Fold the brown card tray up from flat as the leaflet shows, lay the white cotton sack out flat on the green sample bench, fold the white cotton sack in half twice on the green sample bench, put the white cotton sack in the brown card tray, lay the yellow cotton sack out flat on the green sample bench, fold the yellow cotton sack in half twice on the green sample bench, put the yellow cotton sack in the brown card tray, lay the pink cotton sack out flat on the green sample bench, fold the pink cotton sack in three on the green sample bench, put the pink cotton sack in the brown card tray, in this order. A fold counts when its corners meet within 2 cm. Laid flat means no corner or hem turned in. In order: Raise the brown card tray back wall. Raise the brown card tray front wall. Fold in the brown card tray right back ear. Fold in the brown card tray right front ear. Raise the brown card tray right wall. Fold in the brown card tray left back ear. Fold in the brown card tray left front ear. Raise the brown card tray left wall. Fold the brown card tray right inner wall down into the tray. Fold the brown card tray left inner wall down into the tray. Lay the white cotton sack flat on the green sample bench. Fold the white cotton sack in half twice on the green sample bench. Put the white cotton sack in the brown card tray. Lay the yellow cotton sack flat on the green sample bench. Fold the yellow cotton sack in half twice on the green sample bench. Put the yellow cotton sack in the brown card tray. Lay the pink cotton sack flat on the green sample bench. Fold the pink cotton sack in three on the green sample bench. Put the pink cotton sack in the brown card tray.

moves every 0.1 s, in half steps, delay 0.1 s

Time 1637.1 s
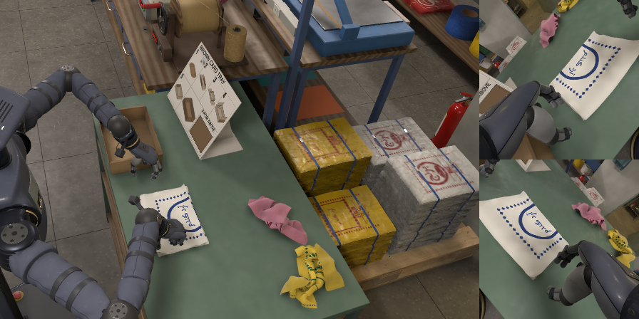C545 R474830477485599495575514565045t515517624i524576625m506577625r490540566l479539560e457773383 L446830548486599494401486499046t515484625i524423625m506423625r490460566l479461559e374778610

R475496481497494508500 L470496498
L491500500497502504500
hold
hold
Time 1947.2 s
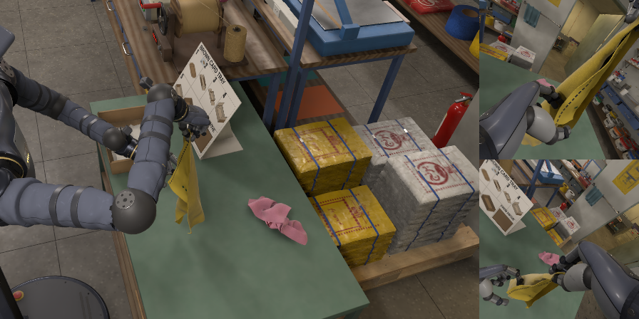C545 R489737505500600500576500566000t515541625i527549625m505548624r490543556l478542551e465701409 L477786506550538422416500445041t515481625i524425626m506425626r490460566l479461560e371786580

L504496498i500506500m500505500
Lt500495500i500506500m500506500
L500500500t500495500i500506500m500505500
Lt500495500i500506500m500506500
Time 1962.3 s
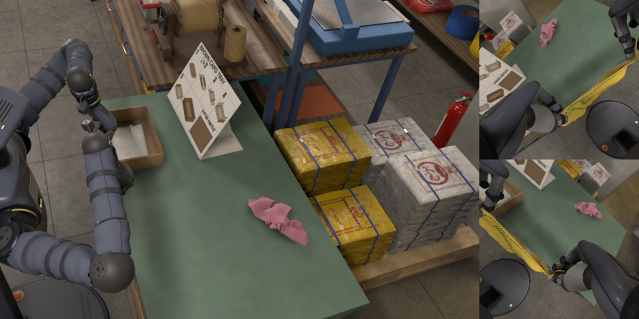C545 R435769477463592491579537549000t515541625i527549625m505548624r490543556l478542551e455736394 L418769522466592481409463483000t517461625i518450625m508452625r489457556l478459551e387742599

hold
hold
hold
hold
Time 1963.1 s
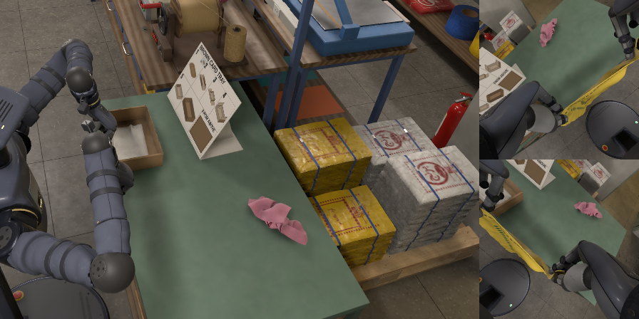C545 R435769477463592491579537549000t515541625i527549625m505548624r490543556l478542551e455736394 L418769522466592481409463483000t517461625i518450625m508452625r489457556l478459551e388742599

R500522500502500499500 L501522502501500497500
R503548501503500496500 L504548503503500496500
R506576504503500492500 L506574504502500495500
R511594503503500492500 L509592504503498492500
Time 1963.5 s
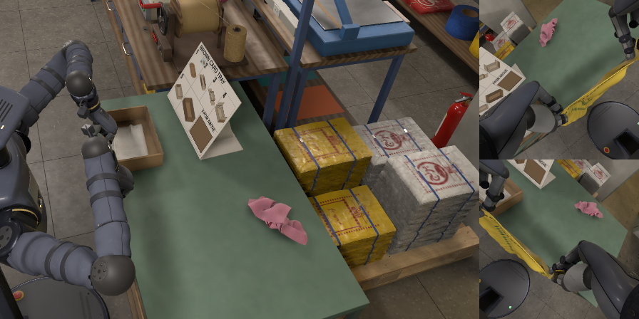C545 R435774477464593492579535549000t515541625i527549625m505548624r490543556l478542551e456739393 L418774522468593482408465483000t517461625i518450625m508452625r489457556l478459551e388745600

R517596507504500491500 L518598509503500489500
R527590509505500488500e510538493 L529590512504500487500
R547578517506502486500 L548578520506502486500
R562566525505504484500 L566566527505504484500
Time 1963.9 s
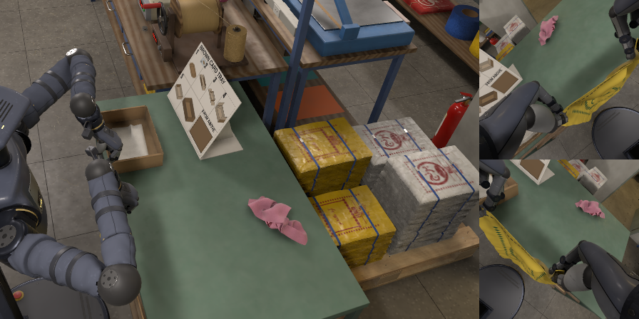C545 R439794479470595494582529550000t515541625i527549625m505548624r490543556l478542551e458747392 L422794524475595485406472482000t517461625i518450625m508452625r489457556l478459551e388755603

R573562528505504484500 L577560532505504484500
R576558531507504483500 L580558533505502484500e496538506
R578554530506504486500 L584554533506502486500e503532501
R581548531504504487500 L585548535504502487500e504528498
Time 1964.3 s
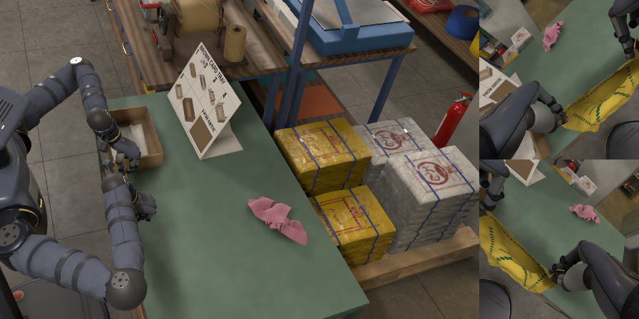C545 R454808485481598499585517549000t515541625i527549625m505548624r490543556l478542551e461756394 L438808530485598489403483484000t517461625i518450625m508452625r489457556l478459551e387765605

R586544532503502489500e512522519 L588544536503502489500
R587542534504502491500 L590542540502500490500
R588542536503504489500 L592542539502500490500
R589544533502504490500 L591542537504502491500
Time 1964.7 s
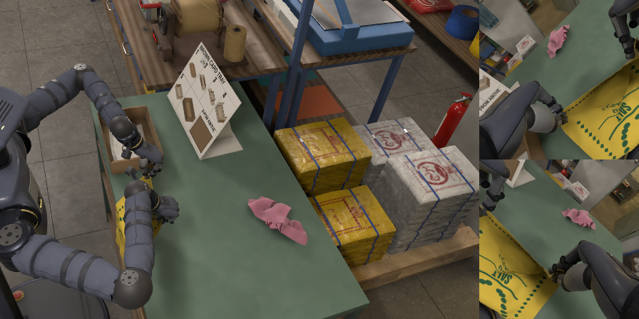C545 R472818492488599502587510548000t515541625i527549625m505548624r490543556l478542551e464761398 L457818537491599492402490485000t517461625i518450625m508452625r489457556l478459551e389771604

R589542533503502492500 L591540537504502491500
R589542533504502491500e512524537 L591542537502502490500
R589542533503502489500e512522541 L592540539502502490500
R590538535503502489500e512522546 L592538539502500490500
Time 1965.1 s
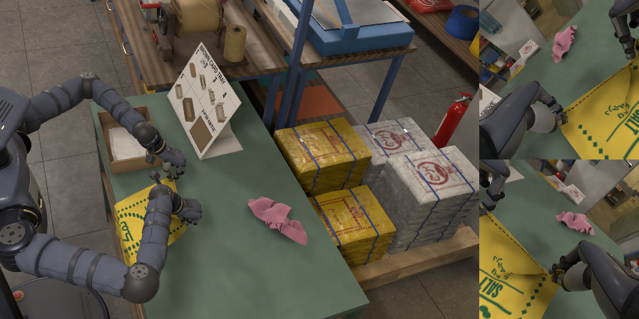C545 R491828499494600503588504547000t515541625i527549625m505548624r490543556l478542551e467767406 L477828545497600494401496487000t517461625i518450625m508452625r489457556l478459551e394777600

R592536536503504492500e511520548 L593536538502500490500
R592534536504504494500 L594534540503500492500e540516464
R592530536504502494500 L596530539503500492500e543510458
R592530536503502492500 L594528540503502492500
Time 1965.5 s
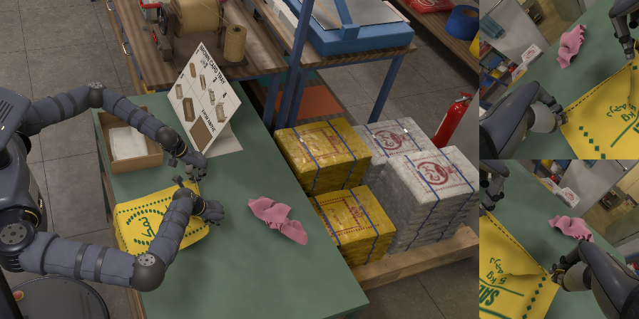C545 R511837507499600505589499545000t515541625i527549625m505548624r490543556l478542551e469772416 L497837553502600495401501488000t517461625i518450625m508452625r489457556l478459551e402781594

R589530533503502492500 L589530538503502492500
R581528531503502492500 L583528534502500490500
R561526523503502489500 L560528525503498489500
R539524514504502487500 L538524517503498489500
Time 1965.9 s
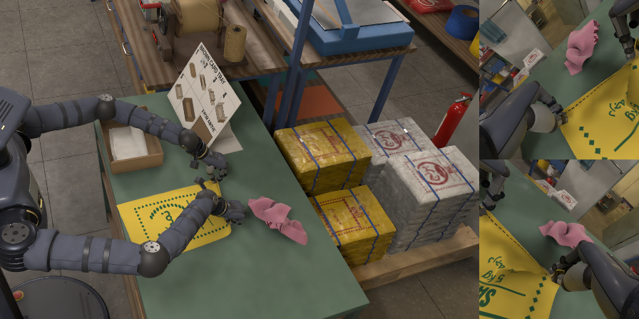C545 R529844514503600506589495545000t515541625i527549625m505548624r490543556l478542551e470778430 L516843560506600497401506490000t517461625i518450625m508452625r489457556l478459551e412786582

R522518507503500489500 L521516510503500489500
R513512503503500492500 L512512505502500490500
R507508501 L507506505
hold
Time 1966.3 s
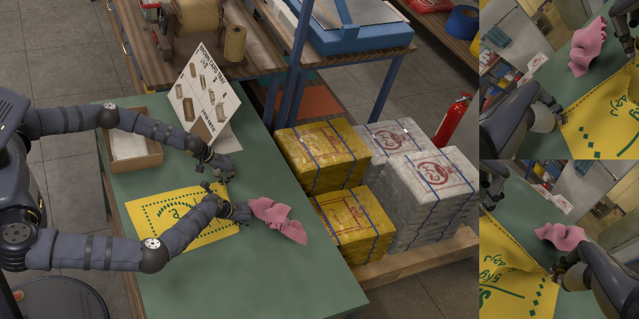C545 R535848516510599509589487545000t515541625i527548625m505548624r490543556l478542551e469782434 L522848563513599499401513490000t517461625i518451625m508452625r489457556l478459551e414789577

hold
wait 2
R502502499m500493496
R504502500501502497500t502514494i496496498m501501499r500499502l500499501
R506504499t501493499i498512501m501516501r500498506l500499502
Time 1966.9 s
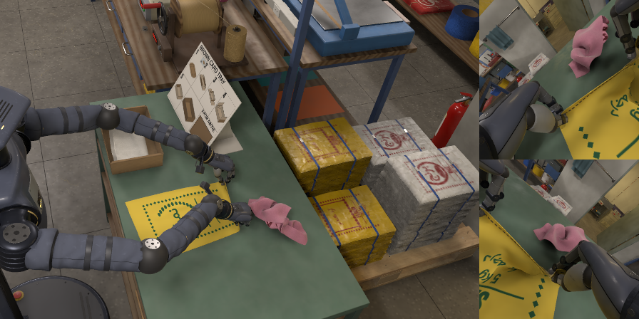C545 R536848517511599509589486544000t515541625i527548625m506548624r490543556l478542551e469782434 L522848563514599499402514489000t517461625i518451625m508452625r489457556l478459551e414789577

R508504498504502498500t500479500i499524501m500524502l501498507
R508502498504504498500t500475500i499523499m500524501r500499508
R508500498503504496500i499518498m500515500
R508498498503502496500t500493500i499507499m500506500r500499503l500499502
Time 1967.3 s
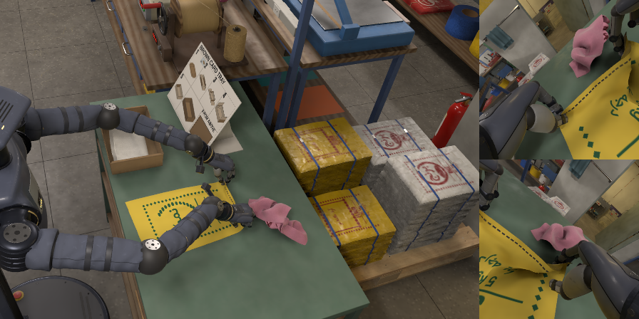C545 R537849516513599511589484542030t515525625i525569626m506570625r490541563l479540557e469784434 L523848563514599499402514489000t517461625i518451625m508452625r489457556l478459551e414789577

R510500497503502496500r500500501l500500501
R520500494504504495500i500499500l500500501
R529498490504506494500
R533490485504506494500e502494504
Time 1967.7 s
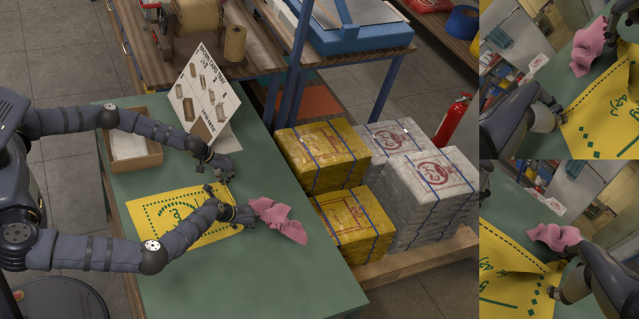C545 R540849516516598512590481540043t515518625i524576625m506576625r490540566l478539559e469785434 L523848563514599499402514489000t517461625i518451625m508452625r489457556l478459551e414789577

R531480482504506494500
R521454476
R508434467498500501500
R484428452494494505500
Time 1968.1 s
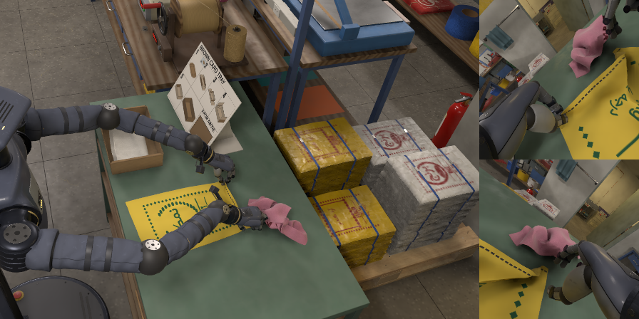C545 R546846513520597514590476536043t515518625i524575625m506576625r490540566l478539559e469782433 L523848563514599499402514489000t517461625i518451625m508452625r489457556l478459551e414790577

R459438438490488512500
R447448431488484515500e496448417 Le499500498
R445454432486482516500
R453464443488484515500
